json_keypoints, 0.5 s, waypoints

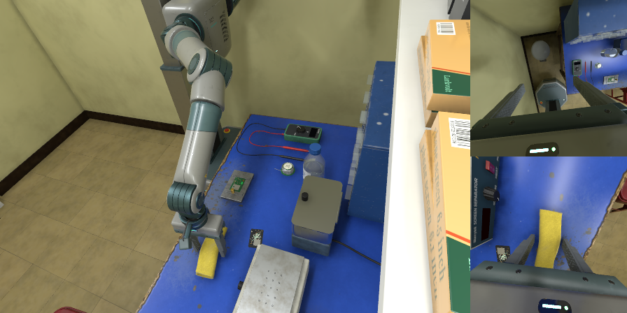R 427 -845 21, 0 -1 -100, -99 -14 0, 73. L 647 -40 521, 0 0 -100, 0 -100 0, 128. Camera 757 -1125 785, -37 60 -70, 91 38 -16
{"right": {"points": [426.9, -843.8, 141.0, 473.1, -838.2, 21.0, 380.9, -851.0, 21.0]}, "left": {"points": [647.8, -40.3, 641.0, 647.6, -114.2, 520.9, 647.4, 33.8, 521.0]}}

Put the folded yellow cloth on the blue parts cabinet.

{"right": {"points": [426.8, -843.0, 134.1, 473.1, -837.4, 14.2, 380.9, -850.3, 14.1]}, "left": {"points": [647.9, -40.2, 640.9, 647.6, -114.0, 520.8, 647.5, 34.0, 521.0]}}
